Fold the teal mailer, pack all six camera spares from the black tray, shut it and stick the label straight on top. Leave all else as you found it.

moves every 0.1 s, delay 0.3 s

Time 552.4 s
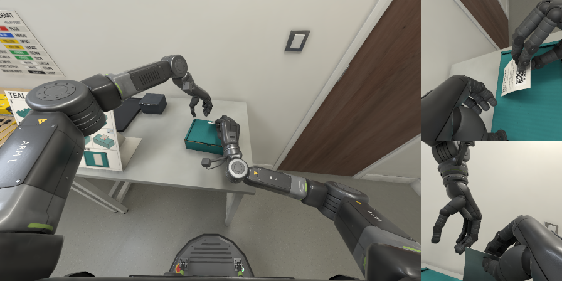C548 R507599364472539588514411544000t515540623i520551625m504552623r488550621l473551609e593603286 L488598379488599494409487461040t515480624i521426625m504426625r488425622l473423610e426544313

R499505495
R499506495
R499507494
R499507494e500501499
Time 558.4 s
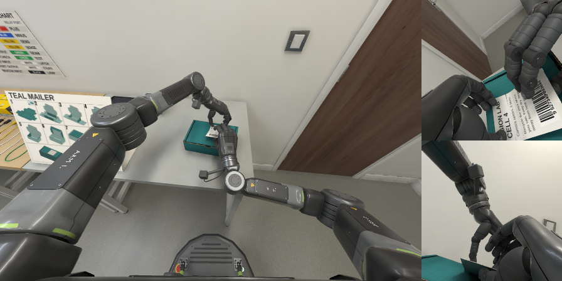C548 R505605355472539588514411544026t514523624i521564625m504564625r487564622l473567609e592608281 L509612376501600500400501501040t515481624i521425625m504425625r487425622l473423610e444559315

R497495486t502504499 L499501499t499501500i500501500
R497495489
Rt500502500
R499499498
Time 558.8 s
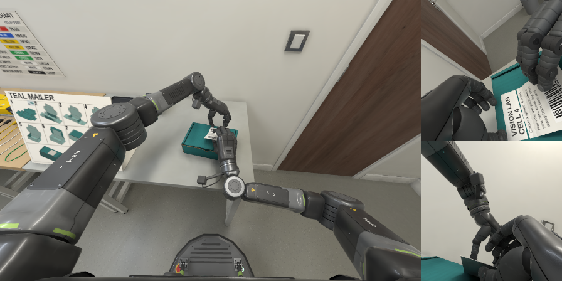C548 R504605351472539588514411544023t516526625i521564625m504564625r487564622l473567609e592608281 L509612377500600500400500501040t516480624i521425625m504425625r487425622l473423610e445559315

hold
Rt499500500
Rt498500500
Lt499500500i500499500
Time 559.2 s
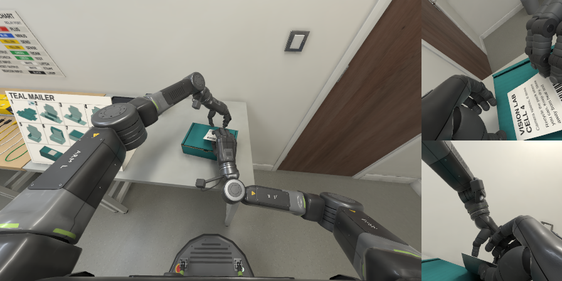C548 R503604348472539588514411544020t517529624i521564625m504564625r487564622l473567609e592609280 L509612377501600500400501501040t515481624i521426625m504425625r487425622l473423610e445559316

Rt499499500
R500499500t499499500
hold
hold
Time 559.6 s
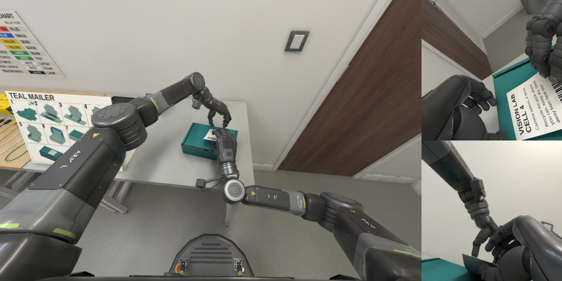C548 R503604348472539588514411544020t515529624i521564625m504564625r487564622l473567609e592609280 L509612377501600500400501501040t515481624i521426625m504425625r487425622l473423610e445559316

Li499499501
Lt499500501
hold
L499500499t500499500
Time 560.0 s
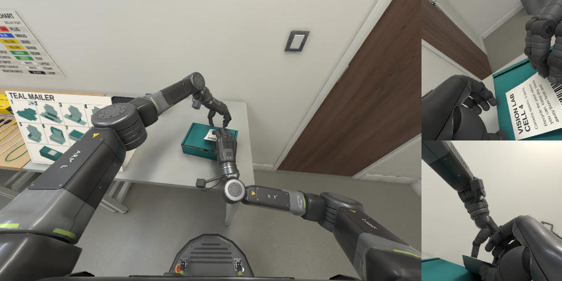C548 R503604348472539588514411544021t515528624i521564625m504564625r487564622l473567609e592609280 L509612377500600500400500501040t515481624i521426625m504425625r487425622l473423610e445559316

L499497499i500499500
Rt500499500 L499494499t501500499
L499491498
L499491496
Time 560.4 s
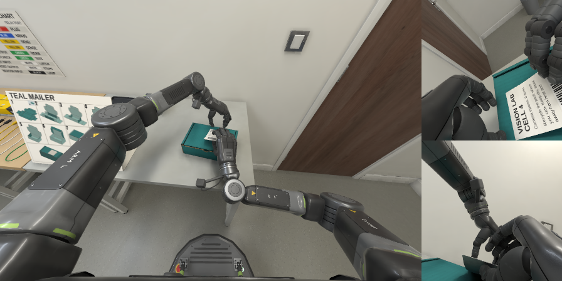C548 R503604349472539588514411544021t515528624i521564625m504564625r487564622l473567609e592609280 L509612377501600500400501501040t514481625i520426626m504425625r487425622l473423610e445559316

L499493494
R500499500 L498495492500501500500i500501500e490494500
R500500502 L497496489
R500499503t501500500 L496495487500502500500
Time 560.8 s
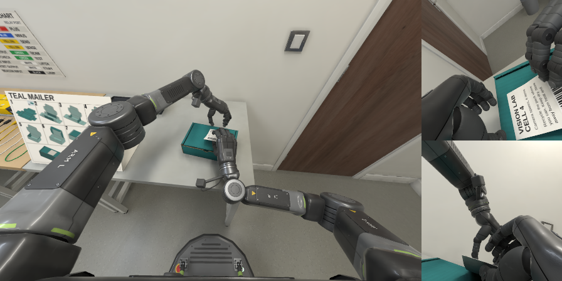C548 R503604348472539588514411544022t514527624i521564625m504564625r487564622l473567609e592609280 L509609376500600500400500501040t515481624i521425626m504425625r487425622l473423610e442557315

R500499503 L496496487500502500500
R500498502 L497496487500502500500
R500499502t500501500 L498498488
Rt500501500 L498498491500501500500
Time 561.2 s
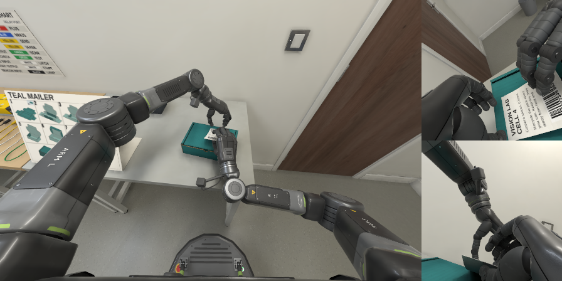C548 R504604349472539588514411544022t515527624i521564625m504564625r487564622l473567609e592609280 L508608372500600500400500502040t515481624i521426626m504425625r487425622l473423610e438555315

Rt500501500 L499499495
Rt500500501
Rt500500501
hold
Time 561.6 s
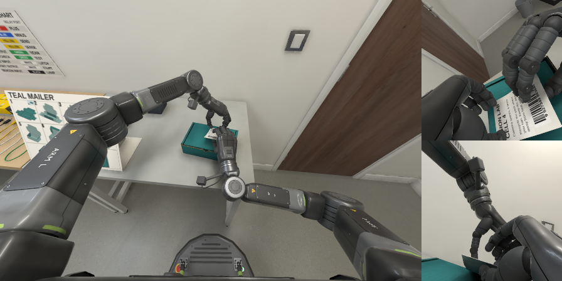C548 R504604350472539588514411544021t515528624i521564625m504564625r487564622l473567609e592608281 L507607368500600500400500504040t515481624i521426626m504425625r487425622l473423610e433555315

hold
R500500499 L499502499
R500501499 L499506498
R500502499t500500499 L499508498
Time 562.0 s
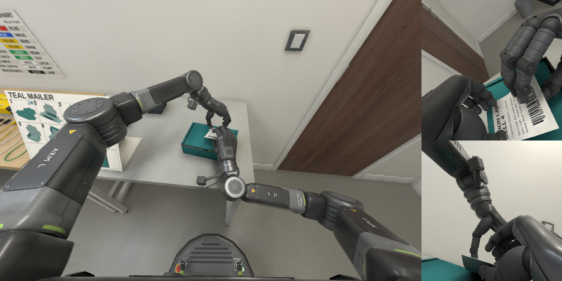C548 R504604350472539588514411544021t515528625i521564625m504564625r487564622l473567609e592608280 L507607368500600500400500504040t515481624i521426626m504425625r488425622l473423610e433555315

R499503499 L500507499
R499503499 L500505499
R500503499 L500504499
L499503499
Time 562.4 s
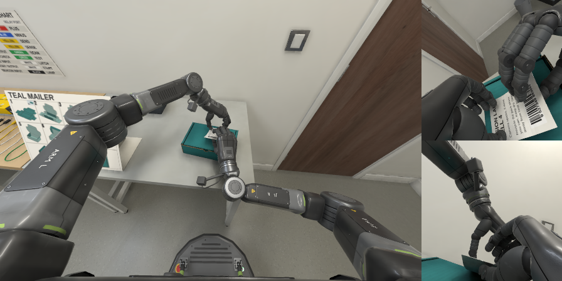C548 R504604350472539588514411544021t515528625i521564625m504564625r487564622l473567609e592609280 L507609368500600500400500504040t515481624i521426626m504425625r487425622l473423610e433557315

R500501499 L499502499
Rt499499500 L499502499
L500503499
hold
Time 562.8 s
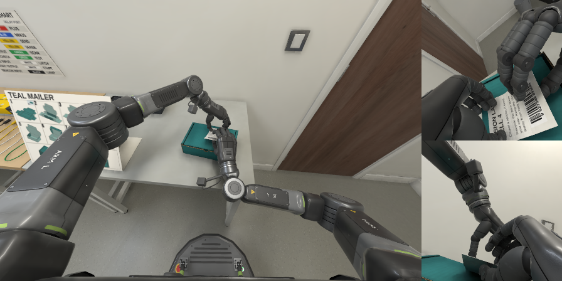C548 R504606350472539588514411544021t515528624i521564625m504564625r487564622l473567609e592609280 L507611368500600500400500504040t515481624i521426626m504425625r487425622l473423610e433558315

Li501499499
L499503499
hold
Rt500501500 Li500499500
